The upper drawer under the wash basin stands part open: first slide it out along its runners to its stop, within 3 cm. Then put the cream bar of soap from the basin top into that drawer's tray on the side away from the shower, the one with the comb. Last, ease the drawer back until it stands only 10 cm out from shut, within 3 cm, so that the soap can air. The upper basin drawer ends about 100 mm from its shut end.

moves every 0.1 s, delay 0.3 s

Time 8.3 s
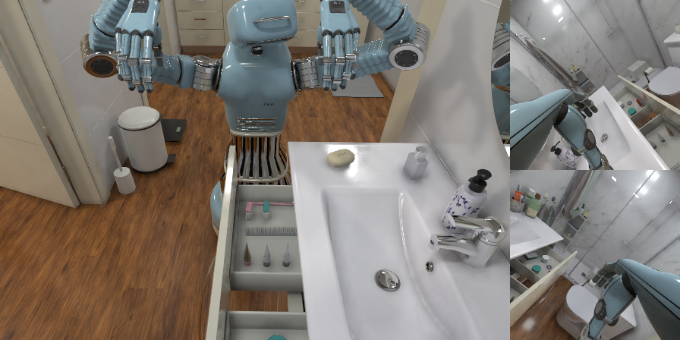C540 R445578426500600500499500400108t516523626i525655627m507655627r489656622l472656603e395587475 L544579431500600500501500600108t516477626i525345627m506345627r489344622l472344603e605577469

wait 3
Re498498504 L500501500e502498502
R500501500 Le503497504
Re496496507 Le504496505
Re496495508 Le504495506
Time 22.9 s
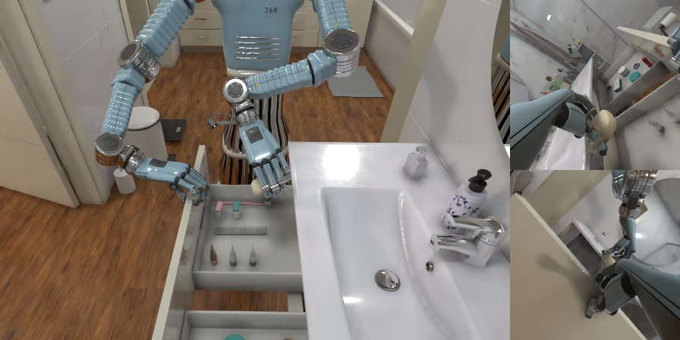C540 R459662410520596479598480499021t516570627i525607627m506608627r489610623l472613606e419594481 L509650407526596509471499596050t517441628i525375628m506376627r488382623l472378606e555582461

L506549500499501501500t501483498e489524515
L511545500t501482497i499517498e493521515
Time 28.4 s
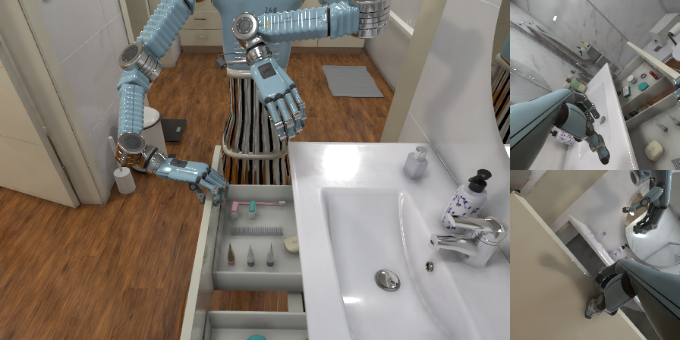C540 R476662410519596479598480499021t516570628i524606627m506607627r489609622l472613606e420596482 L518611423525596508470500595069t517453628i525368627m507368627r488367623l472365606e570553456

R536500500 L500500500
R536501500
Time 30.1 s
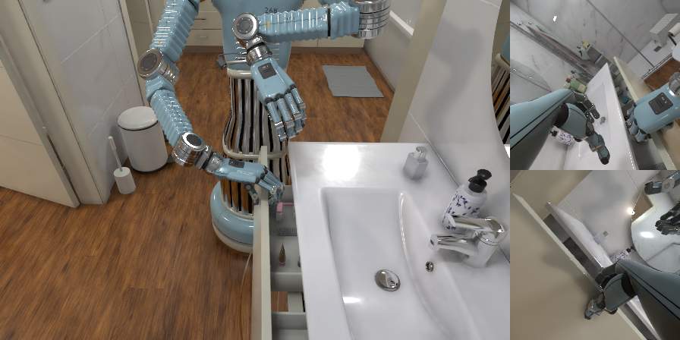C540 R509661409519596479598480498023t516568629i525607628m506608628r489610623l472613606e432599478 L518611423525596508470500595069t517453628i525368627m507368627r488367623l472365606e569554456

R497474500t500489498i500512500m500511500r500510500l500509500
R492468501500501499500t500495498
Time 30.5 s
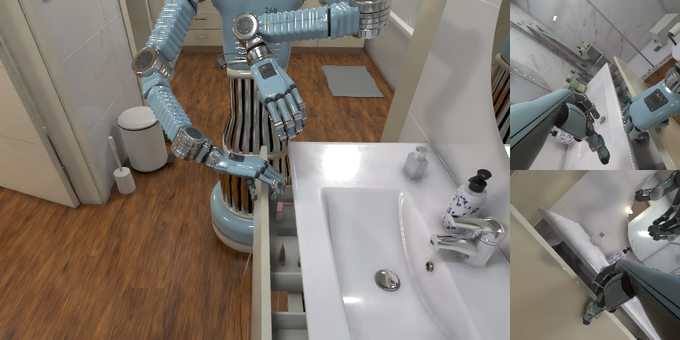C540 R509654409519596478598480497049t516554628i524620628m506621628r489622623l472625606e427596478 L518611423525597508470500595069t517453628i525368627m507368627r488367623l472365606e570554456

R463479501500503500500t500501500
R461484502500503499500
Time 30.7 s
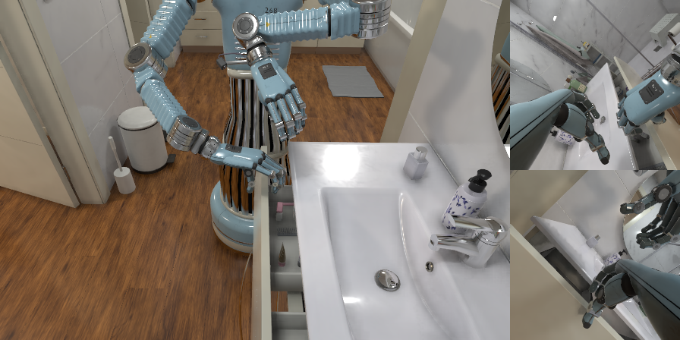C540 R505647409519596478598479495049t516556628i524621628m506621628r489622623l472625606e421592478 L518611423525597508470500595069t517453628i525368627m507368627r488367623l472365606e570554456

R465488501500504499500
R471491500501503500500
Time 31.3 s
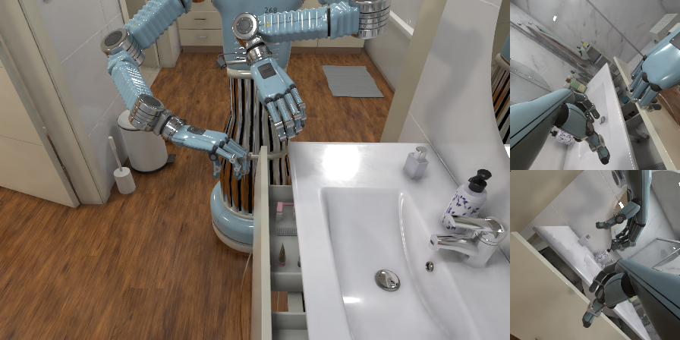C540 R483637409518596477597479487049t516556628i524621628m506621628r489622623l472625606e406587486 L518611423525597508470500595069t517453628i525368627m507368627r488367623l472365606e569554456

hold
hold
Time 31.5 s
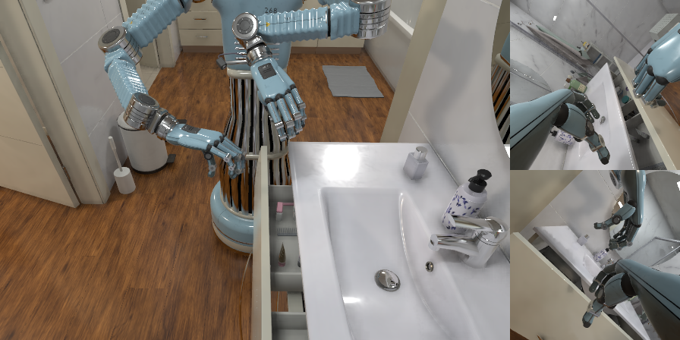C540 R482637410518596477597479487049t516556628i524621628m506621628r489622623l472625606e405586487 L518611423525597508470500595069t517453628i525368627m507368627r488367623l472365606e570554456

hold
hold
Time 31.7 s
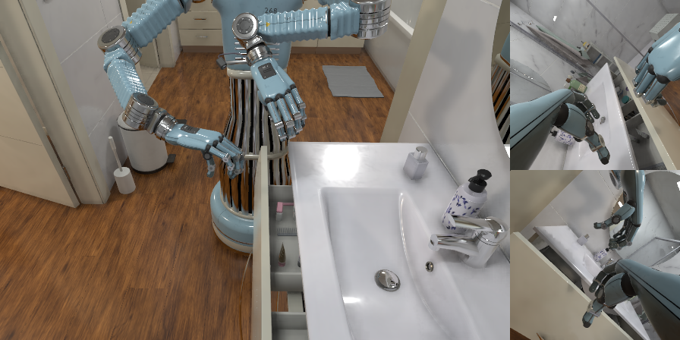C540 R482637409518596477597479487049t516556628i524621628m506621628r489622623l472625606e405586486 L518611423525597508470500595069t517453628i525368627m507368627r488367623l472365606e570554456

hold
hold
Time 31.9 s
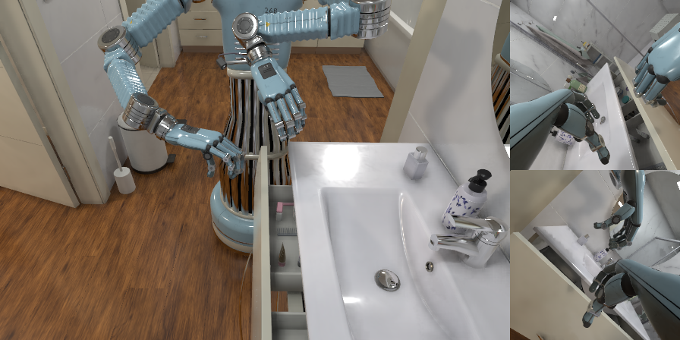C540 R482637409518596477597479487049t516556628i524621628m506621628r489622623l472625606e405586486 L518611423525597508470500595069t517453628i525368627m507368627r488367623l472365606e570554456

hold
hold
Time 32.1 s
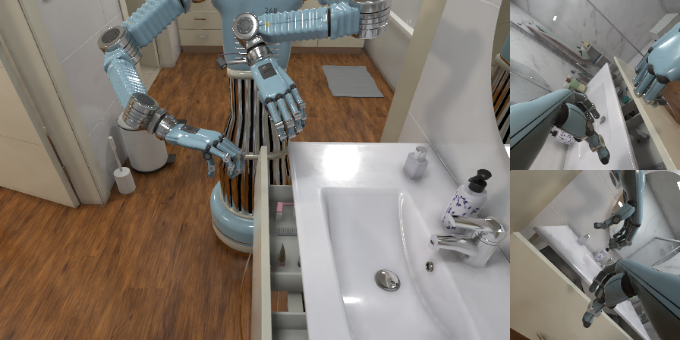C540 R482637409518596477597479487049t516556628i524621628m506621628r489622623l472625606e405586486 L518611423525596508470500595069t517453628i525368627m507368627r488367623l472365606e570554456

hold
hold
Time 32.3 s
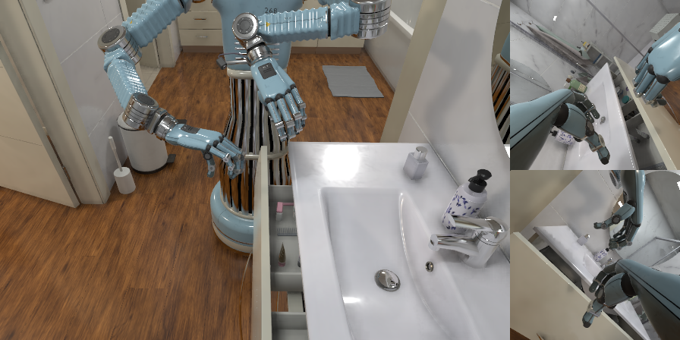C540 R482637409518596477597479487049t516556628i524621628m506621628r489622623l472625606e405586486 L518611423525596508470500595069t517453628i525368627m507368627r488367623l472365606e570554456

done
